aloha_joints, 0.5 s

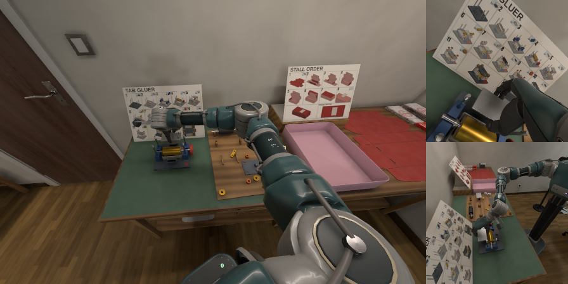R joints 80 30 -93 79 44 -73 84, 686 -119 101, 2 0 -100, 91 -42 2, 52, tips 15 12 124, 24 79 125, 6 79 125, -10 42 56, -22 42 51. Torso joints 702. Base. Head -30 47. Camera 124 -44 623, 59 -34 -73, -50 -86 0
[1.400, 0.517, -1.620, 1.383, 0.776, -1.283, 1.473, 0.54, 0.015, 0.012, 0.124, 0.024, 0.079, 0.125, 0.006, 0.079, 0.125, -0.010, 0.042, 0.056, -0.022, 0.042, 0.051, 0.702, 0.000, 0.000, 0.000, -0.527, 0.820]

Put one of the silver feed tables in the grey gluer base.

[1.408, 0.517, -1.642, 1.379, 0.783, -1.268, 1.483, 0.39, 0.015, 0.022, 0.123, 0.023, 0.075, 0.125, 0.006, 0.075, 0.124, -0.011, 0.042, 0.057, -0.022, 0.041, 0.051, 0.701, 0.000, 0.000, 0.000, -0.527, 0.820]
